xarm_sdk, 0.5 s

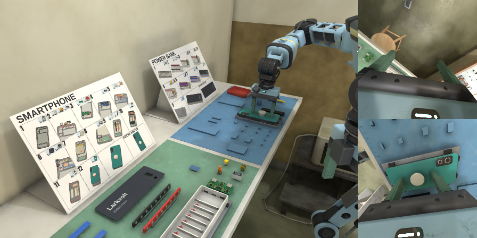R 365 -320 860, 0 0 -100, 94 -35 0, 70. L 290 389 1041, 0 0 -100, -25 97 0, 110. Base. Camera 529 855 1418, 15 -87 -46, -98 -17 0
right.set_servo_cartesian([364.9, -320.0, 860.2, -179.8, 0.1, 69.7])
right.set_gripper_position(544)
left.set_servo_cartesian([289.9, 389.3, 1040.8, 179.9, -0.2, -165.2])
left.set_gripper_position(850)
base.move(0.0, 0.0, 0.0)

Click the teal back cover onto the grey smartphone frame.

right.set_servo_cartesian([365.2, -320.1, 883.5, -179.8, 0.1, 69.7])
left.set_servo_cartesian([290.0, 389.2, 1040.8, 179.9, -0.2, -165.2])
base.move(-0.1, -0.1, 0.0)
